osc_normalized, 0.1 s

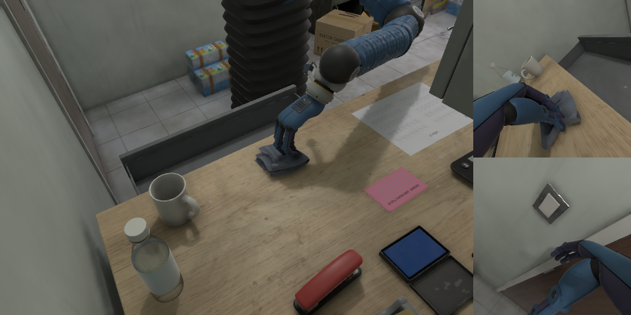R 844 87 516, 0 0 -100, 100 0 0, 116, tips 15 -27 139, 23 111 142, 6 111 142, -11 111 137. L 475 852 180, 8 0 -100, -100 0 -8, 0, tips 14 -32 144, 23 -46 143, 6 -46 143, -10 -42 138. Camera 849 1355 777, -29 -65 -71, -87 48 -9

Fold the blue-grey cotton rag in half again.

[0.000, 0.000, 0.000, 0.000, 0.000, 0.000, -1.00, 0.000, 0.000, 0.000, 0.000, 0.000, 0.000, 0.000, 0.000, 0.000, 0.000, 0.000, 0.000, -0.001, 0.000, -0.002, 0.002, 0.008, 0.000, 1.00, 0.000, 0.000, 0.000, 0.000, 0.000, 0.000, 0.000, 0.000, 0.000, 0.000, 0.000, 0.000]
